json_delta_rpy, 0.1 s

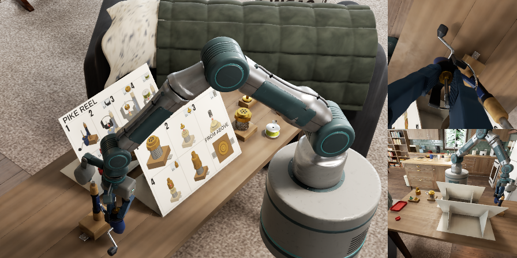R 388 513 145, 10 4 -99, 93 35 11, 22. Base. Camera -522 1134 1410, 52 -55 -66, -70 -71 3

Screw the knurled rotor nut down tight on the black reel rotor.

{"arm": {"position": {"x": 0.4, "y": -0.1, "z": 0.0}, "rotation": {"roll": 0.0, "pitch": 0.0, "yaw": -1.3}, "grip": 0.10}}
